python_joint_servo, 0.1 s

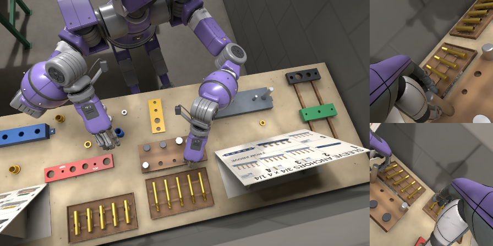R joints 117 52 -37 117 -107 115 -130, 480 -227 249, 0 0 -100, 100 0 0, 96, tips 15 -12 123, 21 106 124, 4 106 125, -13 107 122. L joints 114 18 -64 79 64 -76 20, 637 -15 104, 0 0 -100, -82 57 0, 21, tips 15 -28 125, 23 -64 125, 6 -65 126, -10 -40 66. Torso joints 332. Base. Camera 748 -120 920, -27 16 -95, 41 91 4
right.servo_j([2.039, 0.904, -0.652, 2.048, -1.860, 2.004, -2.271])
right.gripper.move(0.096)
right.move_thumb(0.015, -0.012, 0.123)
right.move_index(0.021, 0.106, 0.124)
right.move_middle(0.004, 0.106, 0.125)
right.move_ring(-0.013, 0.107, 0.122)
left.servo_j([1.990, 0.320, -1.110, 1.374, 1.109, -1.333, 0.352])
left.gripper.move(0.021)
left.move_thumb(0.015, -0.028, 0.125)
left.move_index(0.023, -0.064, 0.125)
left.move_middle(0.006, -0.065, 0.126)
left.move_ring(-0.010, -0.040, 0.066)
torso.move(0.332)
base.move(0.000, 0.000, 0.000)

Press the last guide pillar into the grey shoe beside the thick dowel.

left.gripper.move(0.012)
left.move_thumb(0.015, -0.033, 0.125)
left.move_index(0.023, -0.059, 0.125)
left.move_middle(0.006, -0.059, 0.126)
left.move_ring(-0.010, -0.041, 0.066)
